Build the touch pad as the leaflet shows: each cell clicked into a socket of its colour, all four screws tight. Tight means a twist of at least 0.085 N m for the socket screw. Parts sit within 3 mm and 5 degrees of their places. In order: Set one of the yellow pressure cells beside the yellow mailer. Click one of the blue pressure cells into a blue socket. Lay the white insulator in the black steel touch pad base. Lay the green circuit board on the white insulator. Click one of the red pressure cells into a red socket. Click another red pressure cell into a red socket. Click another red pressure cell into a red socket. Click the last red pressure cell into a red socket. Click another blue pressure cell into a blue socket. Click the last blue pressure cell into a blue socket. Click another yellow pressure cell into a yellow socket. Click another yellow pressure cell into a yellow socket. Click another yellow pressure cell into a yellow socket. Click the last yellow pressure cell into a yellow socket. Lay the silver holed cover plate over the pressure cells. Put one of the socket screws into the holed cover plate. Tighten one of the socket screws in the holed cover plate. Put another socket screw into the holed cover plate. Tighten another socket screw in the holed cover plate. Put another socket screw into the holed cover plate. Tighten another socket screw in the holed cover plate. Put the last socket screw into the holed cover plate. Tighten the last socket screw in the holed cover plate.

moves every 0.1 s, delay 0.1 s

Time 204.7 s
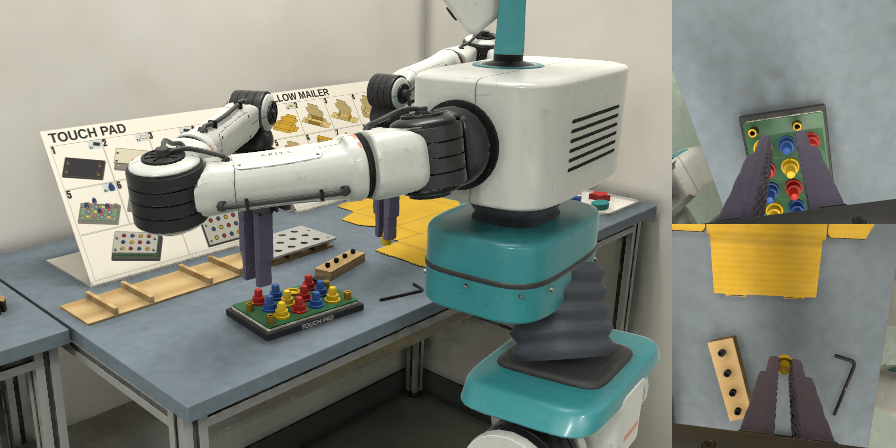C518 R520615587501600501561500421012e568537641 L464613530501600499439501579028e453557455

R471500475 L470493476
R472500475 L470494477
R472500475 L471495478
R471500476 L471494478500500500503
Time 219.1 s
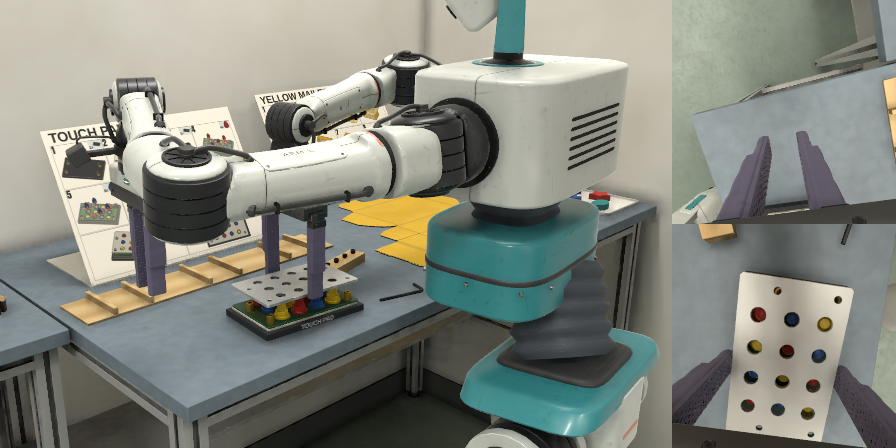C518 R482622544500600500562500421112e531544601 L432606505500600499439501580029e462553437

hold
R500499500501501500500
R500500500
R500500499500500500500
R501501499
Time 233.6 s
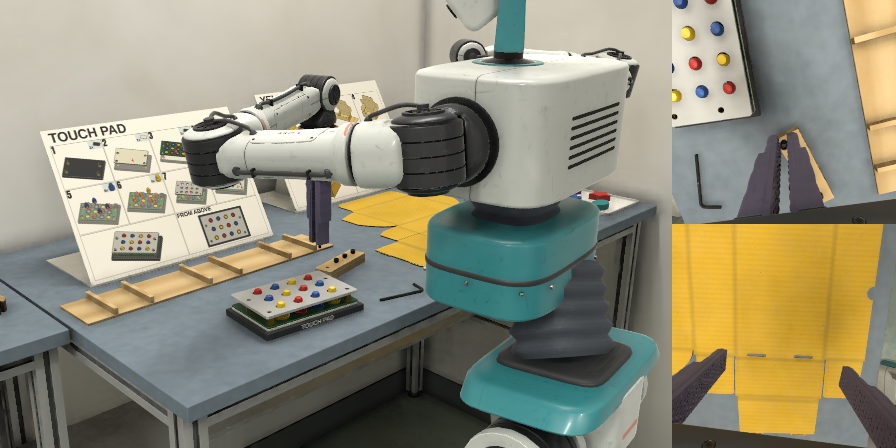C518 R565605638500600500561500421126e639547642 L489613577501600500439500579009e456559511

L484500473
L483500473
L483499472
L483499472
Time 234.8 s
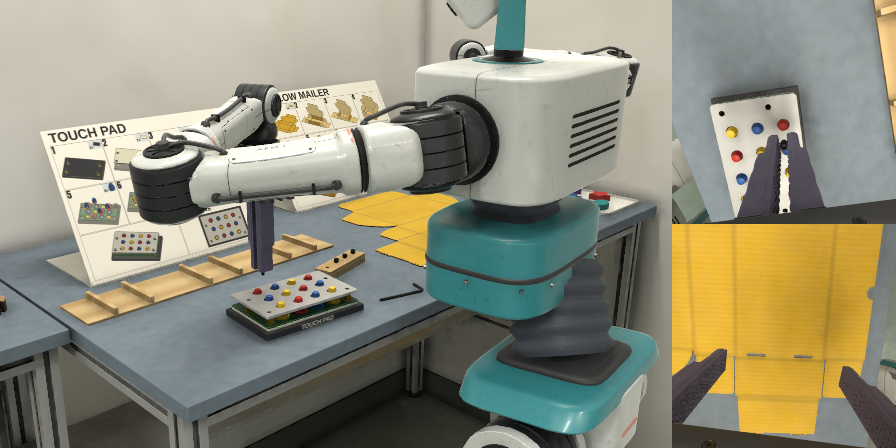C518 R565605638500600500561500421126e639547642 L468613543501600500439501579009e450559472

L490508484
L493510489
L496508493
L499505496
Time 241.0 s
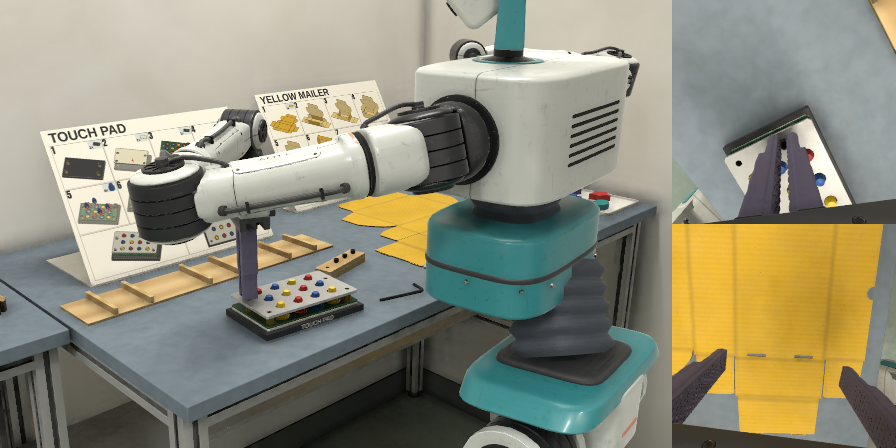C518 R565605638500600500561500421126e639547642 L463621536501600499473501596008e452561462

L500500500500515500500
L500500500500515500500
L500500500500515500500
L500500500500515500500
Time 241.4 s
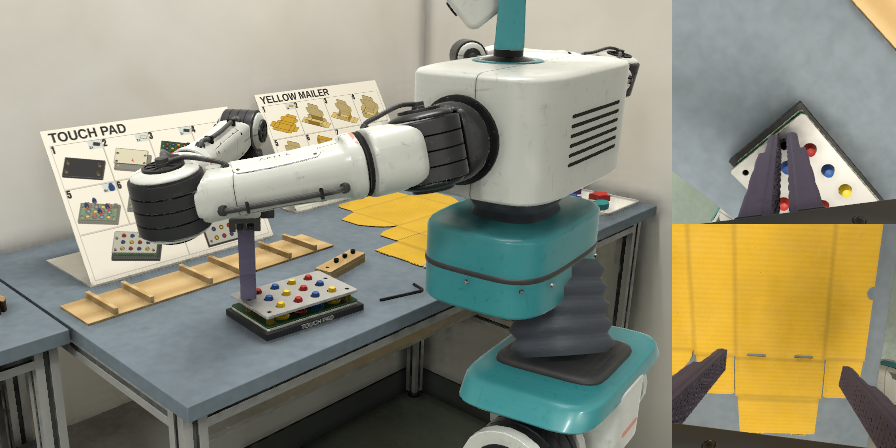C518 R565605638500600500561500421126e639547642 L463621536500600499496501600008e452561462

L500500500500515500500
L500500500500515500500
L500500499501515500500
L500500499501515500500
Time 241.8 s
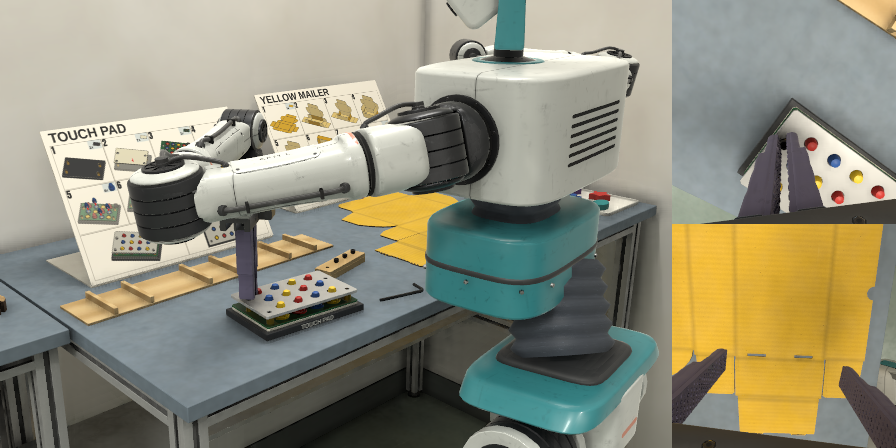C518 R565605638500600500561500421126e639547642 L463621536500600499519501598008e452561462

L500500500500515501500
L500500500499512501500
L500500500500506500500
hold
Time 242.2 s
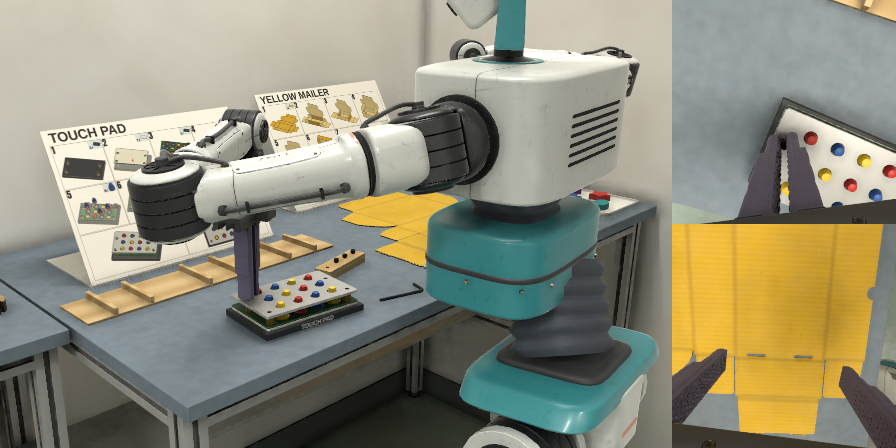C518 R565605638500600500561500421126e639547642 L464621536499600499538501592008e452561462

L500500499500500500500
hold
L500500500500506500500
L500501500500521500500
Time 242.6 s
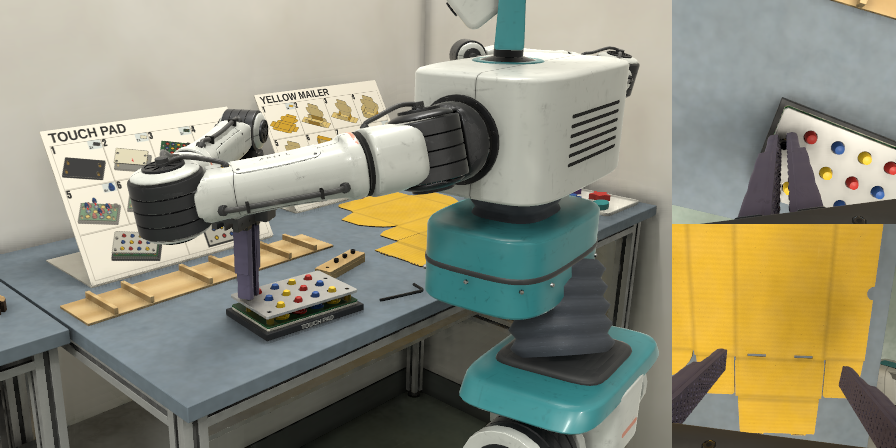C518 R565605638500600500561500421126e639547642 L464621536500600500542500591008e452561462

L500501500500533500500
L500501500499537500500
L500500500500538500500
L500500499500538500500
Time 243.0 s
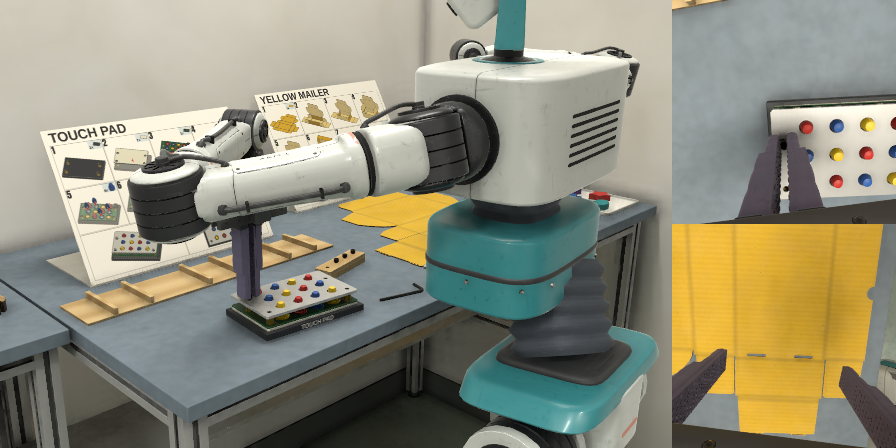C518 R565605638500600500561500421126e639547642 L464621537499600500582501557008e452561462

L500500499500532500500
L500500499500518500500
hold
hold
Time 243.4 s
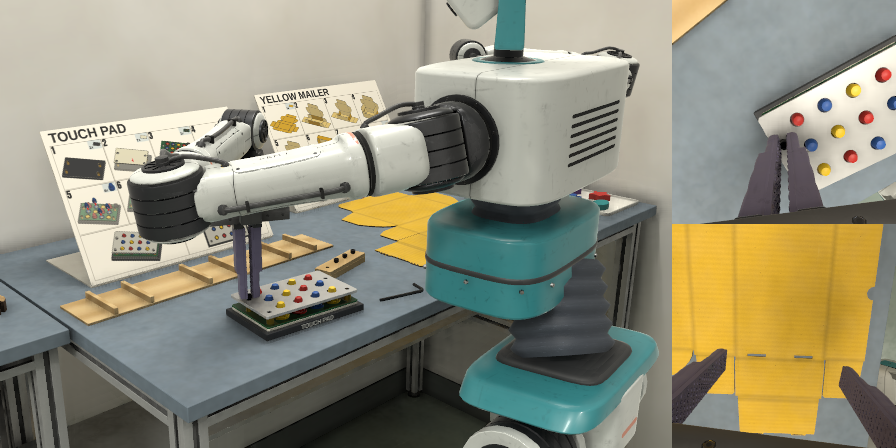C518 R565605638500600500561500421126e639547642 L464621537499600500596500529008e452561462

L500500500500500500507
hold
hold
hold
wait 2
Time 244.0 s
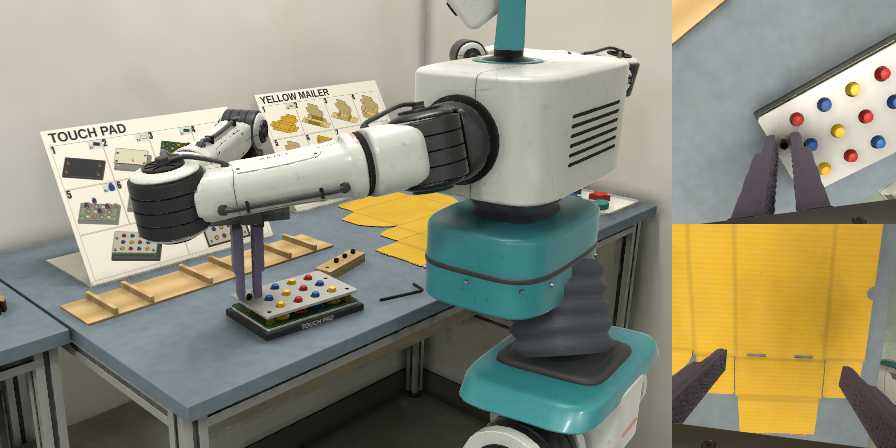C518 R565605638500600500561500421126e639547642 L464622537499600500596500529015e452561462

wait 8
L500500500500495500500
L500500500500483500500
L500500500500474500500
L500500499500470500500
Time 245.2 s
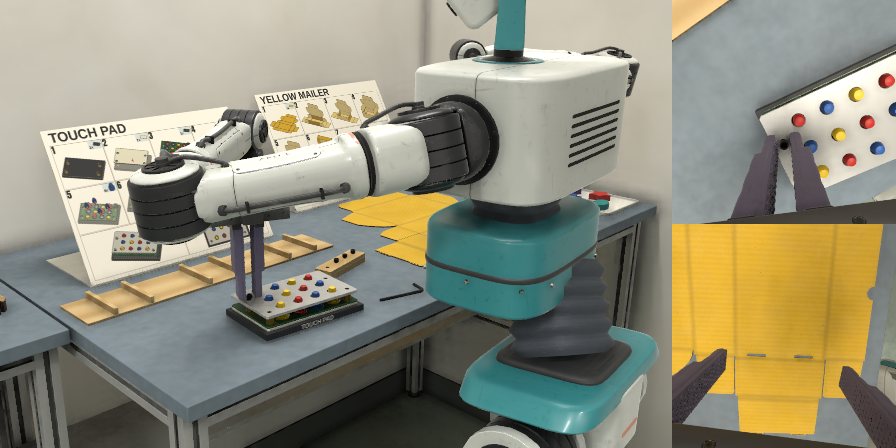C518 R565605638500600500561500421126e639547642 L464621537499600500592500540015e452561462

L501500499500469500500
L501500500500470500500
L500500500500470500500
L500500500500470500500
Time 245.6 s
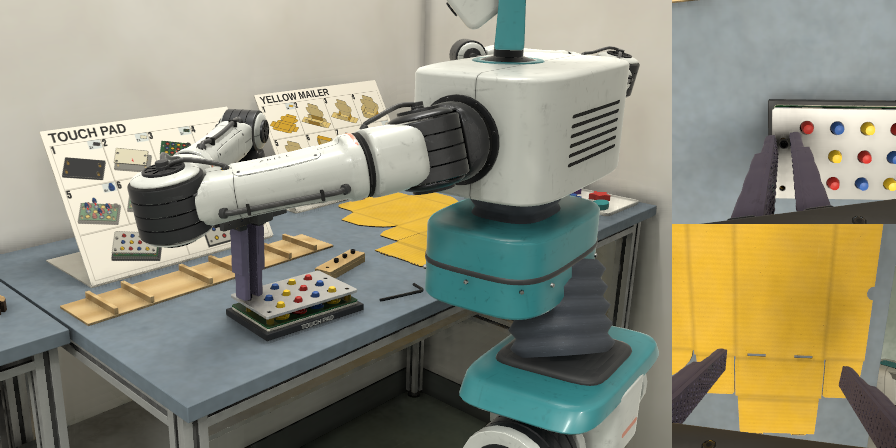C518 R565605638500600500561500421126e639547642 L464621537499600500560500580015e452562462

L500500499500470500500
L500500500500469500500
L499500500500469500500
L499500500500470500500
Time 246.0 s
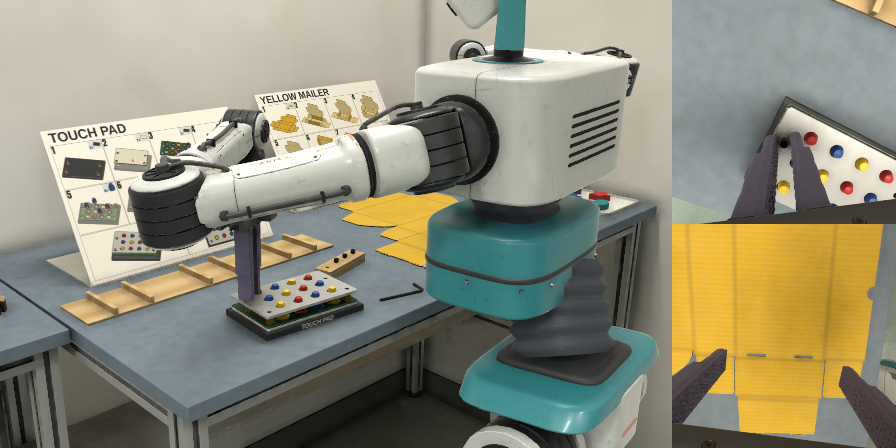C518 R565605638500600500561500421126e639547642 L464621536499600500523500597015e453563462

L500500500500470500500
L500500500500470500500
L500500500500470500500
L500500500500469500500
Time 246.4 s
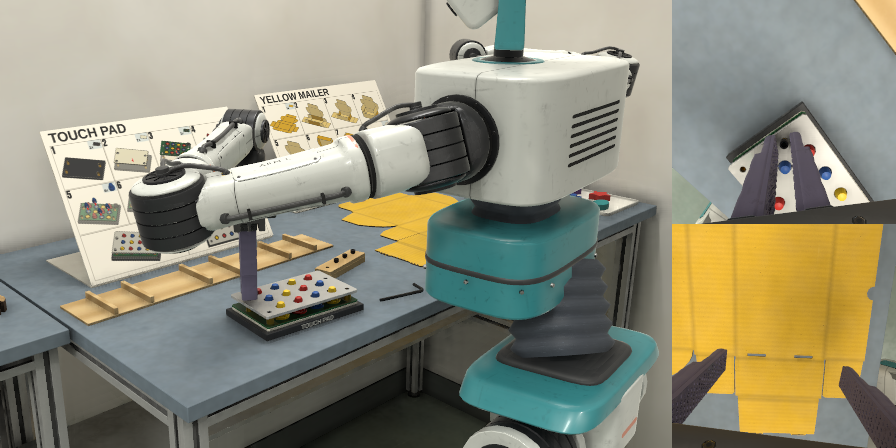C518 R565605638500600500561500421126e639547642 L464621536500600500472500596015e453564462

L500500500500469500500
L501500500500470500500
L501501500500470499500
L500501500500470499500
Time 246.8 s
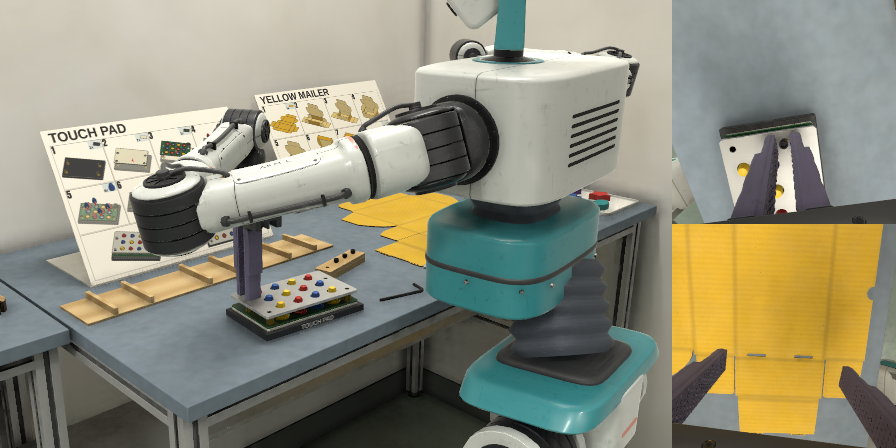C518 R565605638500600500561500421126e639547642 L464621535500600500431500573015e453565462

L500500500500470500500
L500499500500470500500
L500500500500469500500
L500500500500469500500
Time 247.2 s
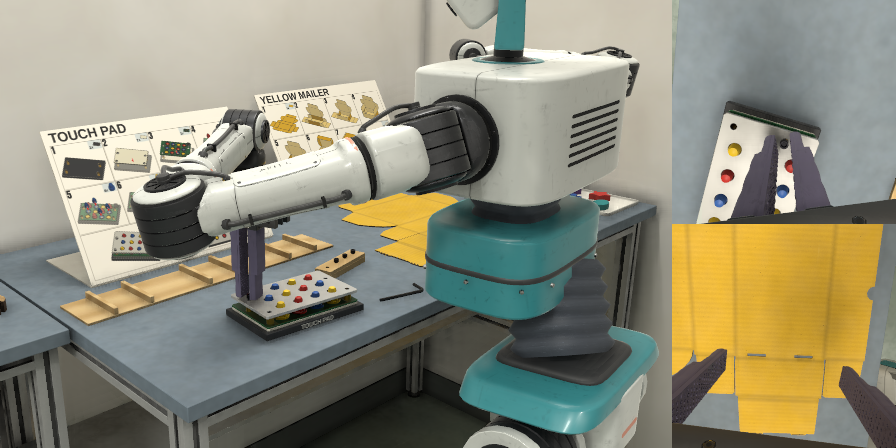C518 R565605638500600500561500421126e639547642 L464621535500600500406500534015e453566462

L500500500500470500500
L500500500500470500500
L500500500500470500500
L500500500500474500500
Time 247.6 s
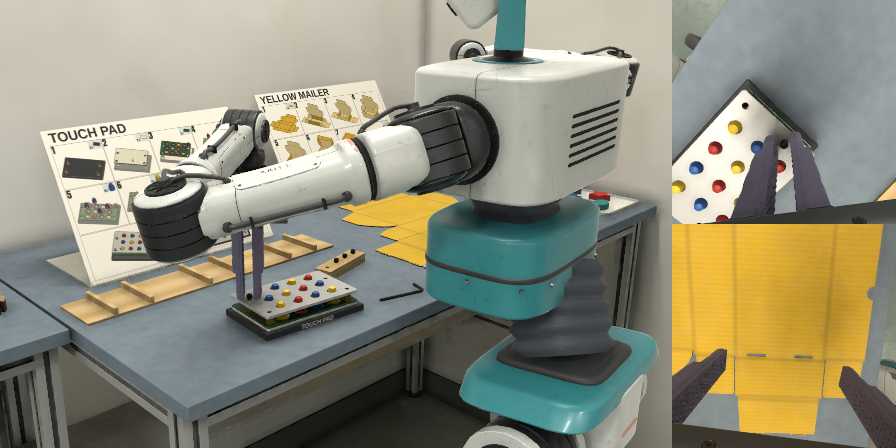C518 R565605638500600500561500421126e639547642 L465621535500600500400500494015e453567463

L500500500500486500500
hold
hold
hold
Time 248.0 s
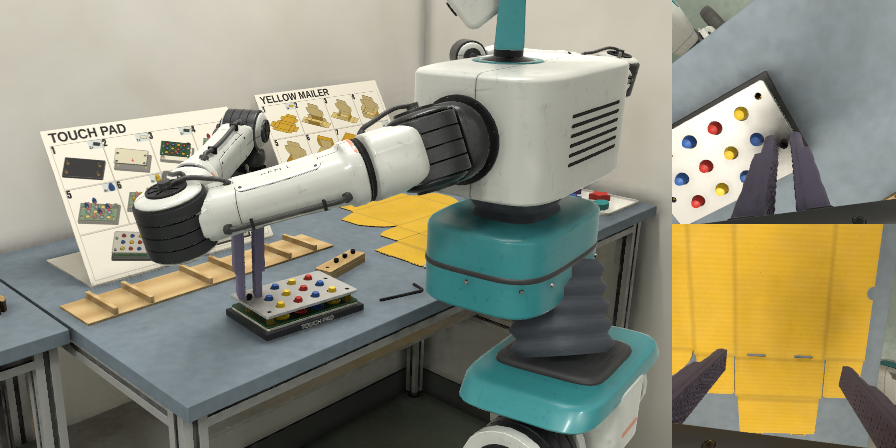C518 R565605638500600500561500421126e639547642 L465621535500600500404500471015e453568463

hold
hold
L499500500
hold
hold
L500500500500500500496
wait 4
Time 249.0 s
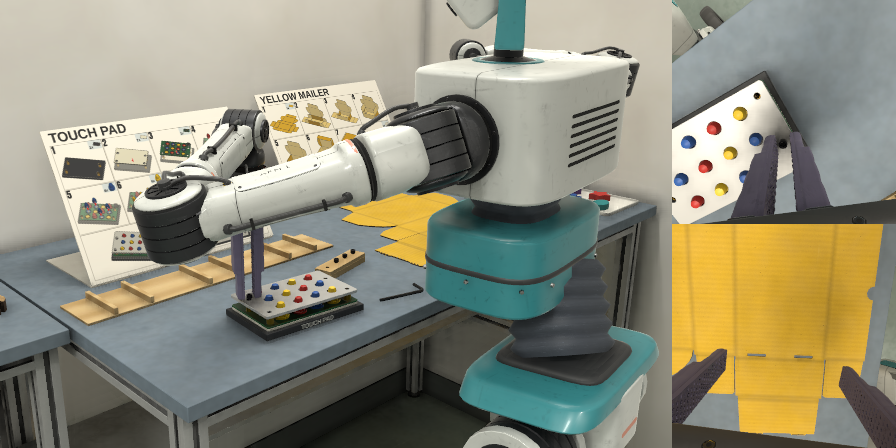C518 R565605638500600500561500421126e639547642 L465621535500600500404500471011e453568463

L500500500500500500497
hold
L499500500500500500497
hold
hold
L500500500
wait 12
L500500500500506500500
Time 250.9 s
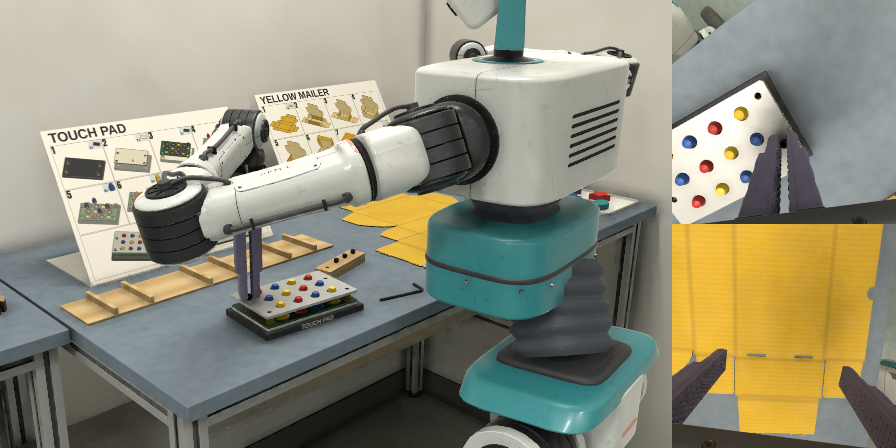C518 R565605638500600500561500421126e639547642 L465621535500600500404501471008e453568463

L500500500500521500500
L500500500500534500500
L500500500500539500500
L500500500500539500500
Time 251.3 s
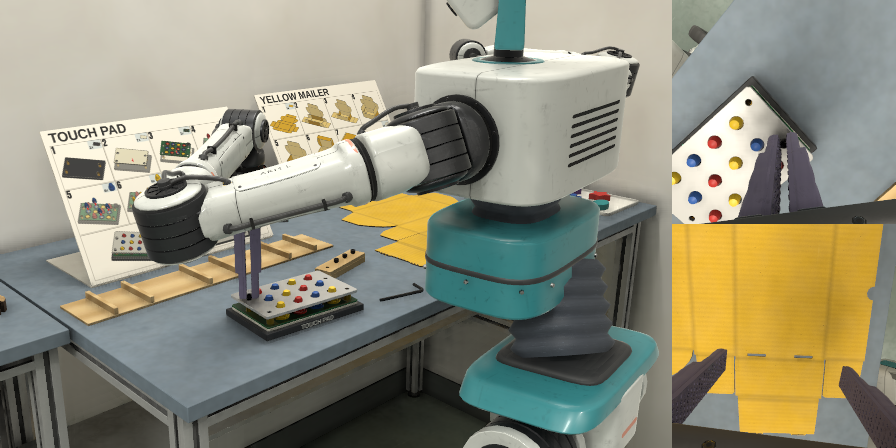C518 R565605638500600500561500421126e639547642 L465621535501600500400501507008e453567463

L500500500500539500500
L500500500500539501500
L500500500500539501500
L500500500500540500500
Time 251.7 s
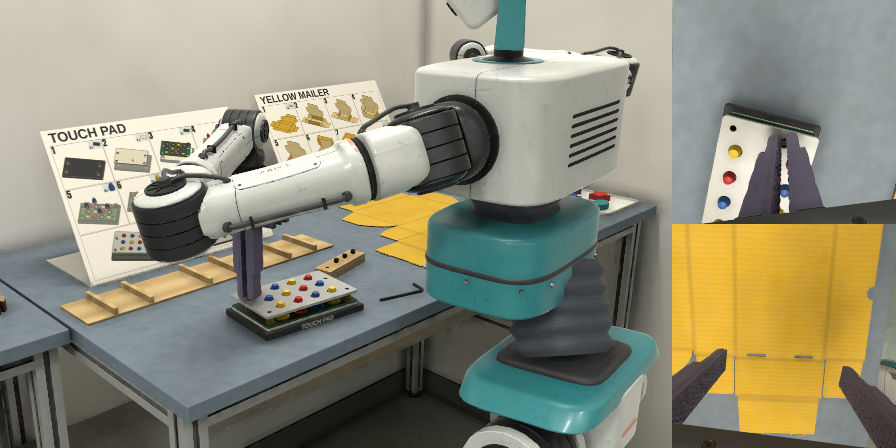C518 R565605638500600500561500421126e639547642 L464621535500600500421500562008e453567463

L500500500500540500500
L500500500500539500500
L500500500500539500500
L500500500500539500500
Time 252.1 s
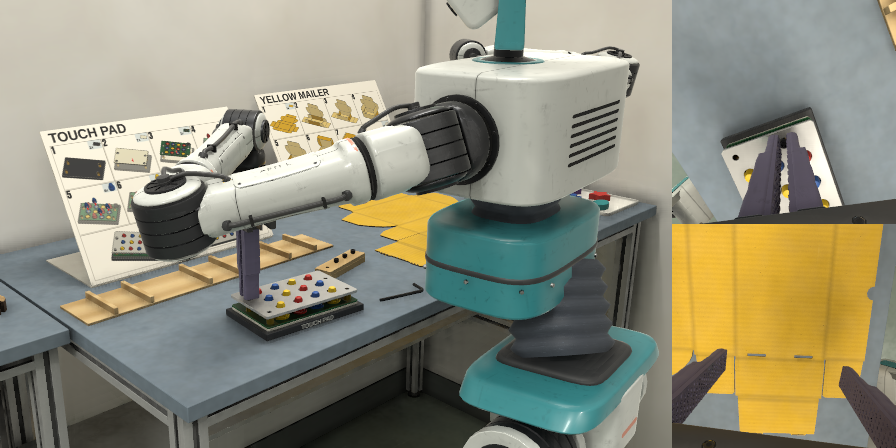C518 R565605638500600500561500421126e639547642 L464621536500600500463500593008e453566462

L500500500500539500500
L500500500500539500500
L500500500500539500500
L500500500500539500500
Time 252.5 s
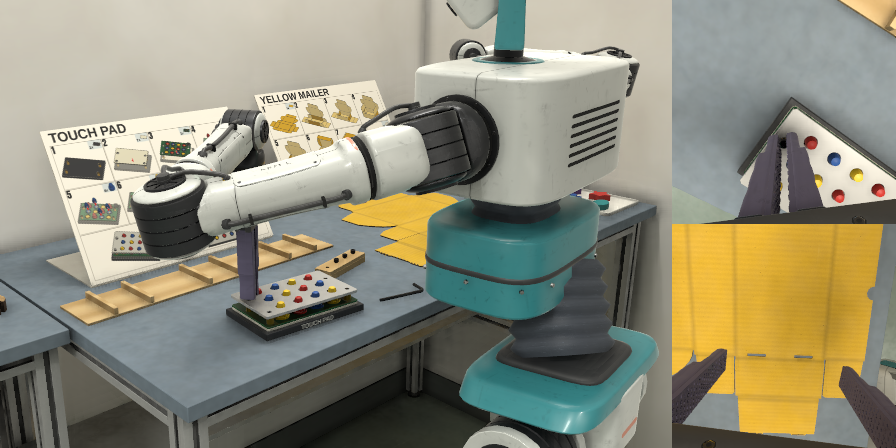C518 R565605638500600500561500421126e639547642 L464622536500600499522501598008e453566462

L500500500500539500500
L500500500501540500500
L500500500501540500500
L500500500500539500500
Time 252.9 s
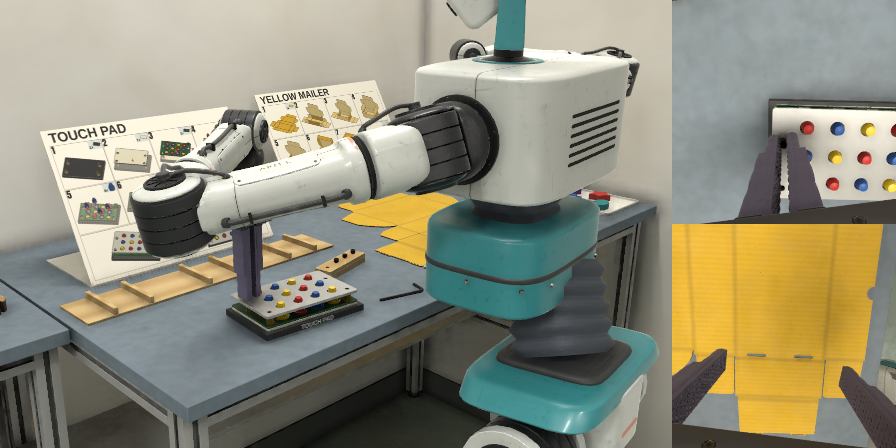C518 R565605638500600500561500421126e639547642 L464622537500600500578500562008e453565462

L500500500500533500500
L500500500500518500500
hold
hold
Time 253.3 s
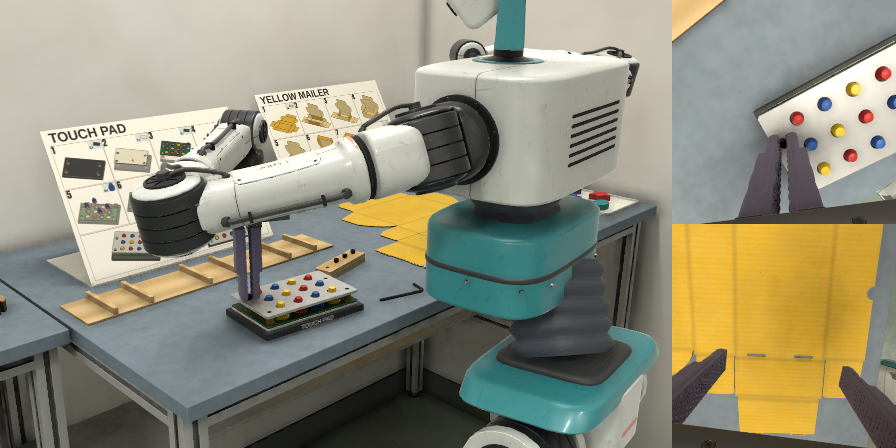C518 R565605638500600500561500421126e639547642 L465622537500600500596500529008e453565462

L500500500500500500508
hold
hold
hold
hold
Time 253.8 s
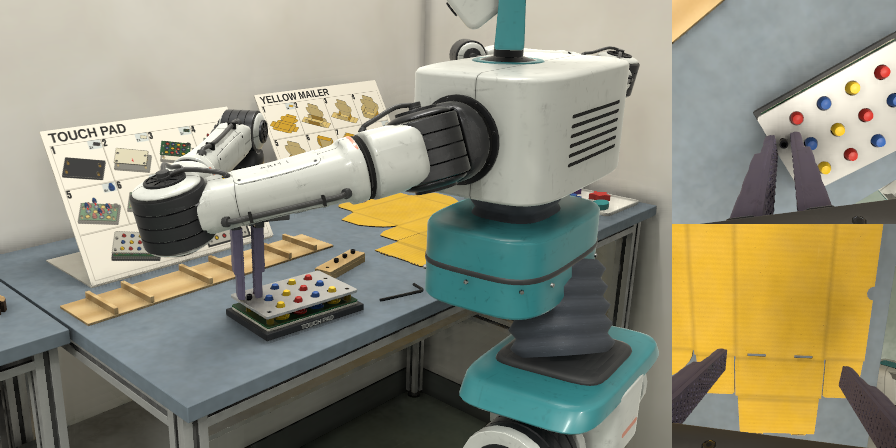C518 R565605638500600500561500421126e639547642 L465622537500600500596500529016e453565462

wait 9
L500500500500495500500
L500500500500483500500
L500500500500474500500
L500500500500470500500
